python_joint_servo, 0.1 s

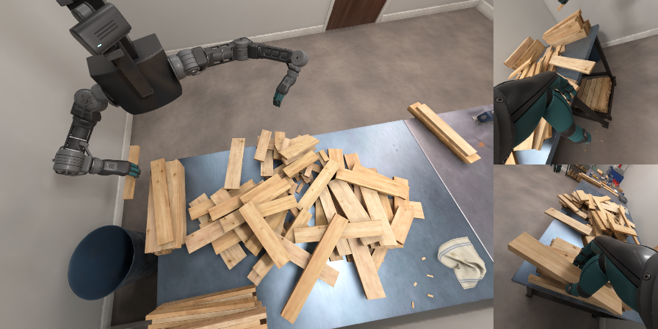R joints 45 51 -20 120 93 -100 -9, 420 -216 1063, -14 -5 -99, 42 90 -10, 31, tips 14 21 125, 21 67 125, 4 67 125, -13 67 122. L joints -38 75 54 75 112 -102 -87, 334 649 977, -1 0 -100, -38 93 0, 83, tips 15 2 124, 21 -96 126, 4 -96 125, -13 -96 122. Torso joints 304. Base. Camera 951 153 1809, -37 14 -92, 46 88 -6
right.servo_j([0.784, 0.886, -0.351, 2.097, 1.615, -1.745, -0.151])
right.gripper.move(0.031)
right.move_thumb(0.014, 0.021, 0.125)
right.move_index(0.021, 0.067, 0.125)
right.move_middle(0.004, 0.067, 0.125)
right.move_ring(-0.013, 0.067, 0.122)
left.servo_j([-0.668, 1.302, 0.934, 1.317, 1.958, -1.775, -1.523])
left.gripper.move(0.083)
left.move_thumb(0.015, 0.002, 0.124)
left.move_index(0.021, -0.096, 0.126)
left.move_middle(0.004, -0.096, 0.125)
left.move_ring(-0.013, -0.096, 0.122)
torso.move(0.304)
base.move(0.000, 0.000, 0.000)

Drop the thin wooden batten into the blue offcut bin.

right.servo_j([0.787, 0.884, -0.352, 2.096, 1.613, -1.746, -0.151])
right.gripper.move(0.017)
right.move_thumb(0.014, 0.050, 0.116)
right.move_index(0.020, 0.050, 0.120)
right.move_middle(0.004, 0.059, 0.123)
right.move_ring(-0.012, 0.062, 0.120)
left.servo_j([-0.667, 1.306, 0.932, 1.313, 1.960, -1.774, -1.525])
left.gripper.move(0.084)
left.move_thumb(0.015, 0.003, 0.124)
left.move_ring(-0.013, -0.096, 0.121)
base.move(-0.015, -0.048, 0.021)
